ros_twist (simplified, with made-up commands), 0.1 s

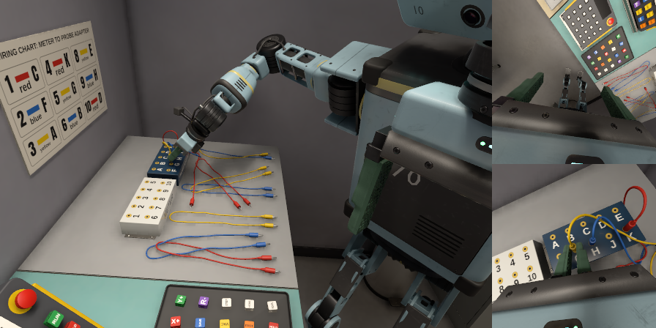R 328 -648 79, 39 -50 -77, -79 -62 1, 11. L 486 115 416, 0 -1 -100, 0 -100 1, 110. Base. Camera 696 134 587, -56 -63 -53, -77 63 7

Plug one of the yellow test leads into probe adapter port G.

right_twist: {linear: {x: -0.001, y: 0.007, z: -0.058}, angular: {x: 0.00, y: 0.00, z: 0.00}}
right_gripper: {position: 0.000}
left_twist: {linear: {x: 0.000, y: 0.000, z: 0.000}, angular: {x: 0.00, y: 0.00, z: 0.00}}
left_gripper: {position: 0.110}
cmd_vel: {linear: {x: 0.000, y: 0.000}, angular: {z: 0.00}}
